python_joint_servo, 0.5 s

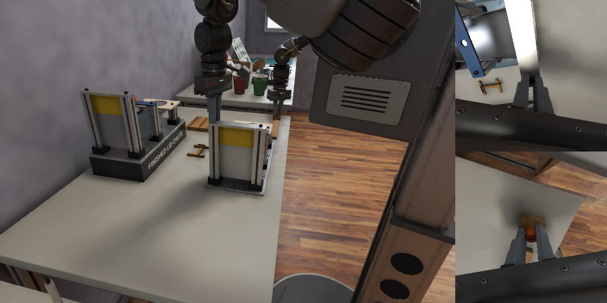R joints 86 60 -124 75 -53 6 -29, 474 -570 836, 0 -1 -100, -68 -74 0, 17. L joints 120 4 -126 120 -48 11 -164, 418 79 1032, 0 1 -100, 7 100 1, 9. Torso joints 806. Base. Camera 14 666 1301, 46 -75 -47, -85 -53 1
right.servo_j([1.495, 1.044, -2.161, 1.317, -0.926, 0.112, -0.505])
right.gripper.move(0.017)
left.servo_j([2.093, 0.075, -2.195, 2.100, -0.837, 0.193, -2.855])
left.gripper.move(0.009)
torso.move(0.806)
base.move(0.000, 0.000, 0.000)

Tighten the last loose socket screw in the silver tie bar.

right.servo_j([1.498, 1.046, -2.161, 1.319, -0.928, 0.111, -0.505])
right.gripper.move(0.000)
left.servo_j([2.070, 0.093, -2.157, 2.101, -0.883, 0.182, -2.213])
left.gripper.move(0.020)
